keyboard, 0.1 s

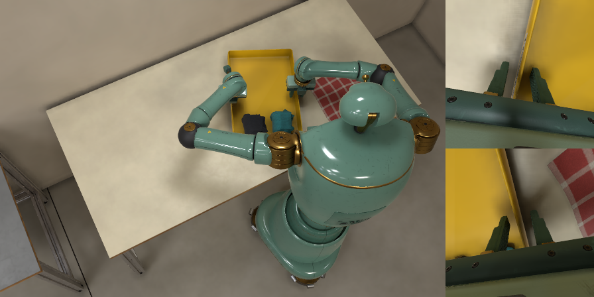R 375 1840 978, 0 100 0, 100 0 6, 36. L 99 1840 959, -1 97 24, 100 0 6, 36. Base. Camera 2679, 3 93 37, 100 -3 0

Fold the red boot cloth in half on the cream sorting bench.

R> r10 L> r10
